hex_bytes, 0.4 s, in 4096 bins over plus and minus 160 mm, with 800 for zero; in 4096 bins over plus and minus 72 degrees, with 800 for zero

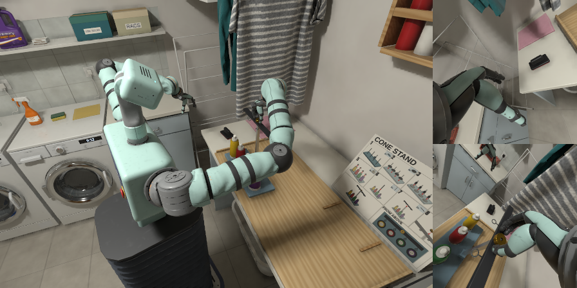R 154 542 889, 0 100 -1, -23 1 97, 33, tips 13 16 105, 21 62 105, 5 62 106. L -193 634 1181, 0 100 0, -63 0 -77, 81, tips 13 10 103, 18 -89 104, 3 -90 105. Base. Camera 861, -3 60 80, 100 6 0

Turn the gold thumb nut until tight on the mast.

8008068087F57F43FA9558008008008008008008008008007FE7FB803800800800000800800800800800800800800800800800800
